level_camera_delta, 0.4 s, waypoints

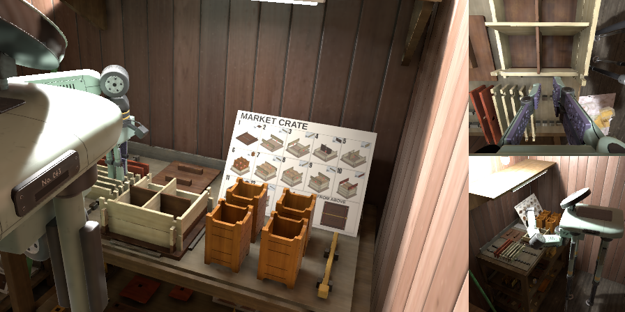R -280 498 972, -1 100 1, -34 0 -94, 22. Base. Camera 663, 2 41 91, 100 -6 0

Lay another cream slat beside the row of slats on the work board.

R612504377499500499500 B500500500
